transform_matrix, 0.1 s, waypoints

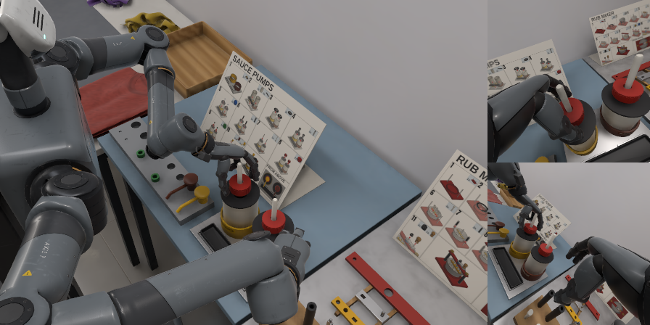R 431 -355 1143, 12 24 -96, 68 68 26, 73, tips 16 2 123, 28 91 125, 6 91 124, -13 40 66. L 451 -52 1045, 11 -36 -93, -96 -28 0, 70, tips 17 -3 124, 27 -90 125, 6 -90 125, -13 -40 67. Base. Camera 195 -784 1967, 23 63 -74, 94 -35 0
right matrix: -0.719 0.684 0.121 0.431 0.690 0.682 0.242 -0.355 0.083 0.258 -0.963 1.143; gripper: 0.073; thumb: 0.016 0.002 0.123; index: 0.028 0.091 0.125; middle: 0.006 0.091 0.124; ring: -0.013 0.040 0.066
left matrix: 0.263 -0.959 0.110 0.451 -0.887 -0.285 -0.363 -0.052 0.379 -0.002 -0.926 1.045; gripper: 0.070; thumb: 0.017 -0.003 0.124; index: 0.027 -0.090 0.125; middle: 0.006 -0.090 0.125; ring: -0.013 -0.040 0.067
base: 0.000 0.000 0.000

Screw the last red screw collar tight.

right matrix: -0.720 0.684 0.116 0.431 0.688 0.684 0.242 -0.355 0.087 0.254 -0.963 1.143; gripper: 0.072
left matrix: 0.405 -0.900 0.163 0.451 -0.834 -0.437 -0.336 -0.052 0.374 0.000 -0.928 1.045; thumb: 0.017 -0.004 0.124; index: 0.028 -0.090 0.125; middle: 0.006 -0.091 0.125
base: -0.001 0.000 0.000
